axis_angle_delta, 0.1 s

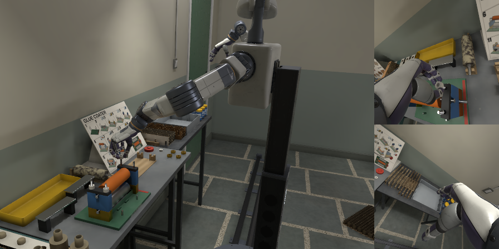R 340 -422 515, 0 0 -100, 100 0 0, 96, tips 15 -12 123, 21 106 124, 4 106 125, -13 107 122, -28 104 102. L 477 424 177, 2 1 -100, -83 -55 -2, 13, tips 16 -33 123, 24 -61 125, 6 -60 124, -10 -42 56, -22 -42 51. Base. Camera -241 1412 701, 37 -88 -30, -91 -40 4

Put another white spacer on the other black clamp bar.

left position: 0.0 0.0 -0.5; gripper: 0.0; thumb: 0.1 -0.6 -0.2; index: -0.1 0.3 -0.1; middle: 0.0 0.2 0.0; ring: 0.0 0.0 0.0; little: 0.0 0.0 0.0
base: 0.0 0.0 0.0
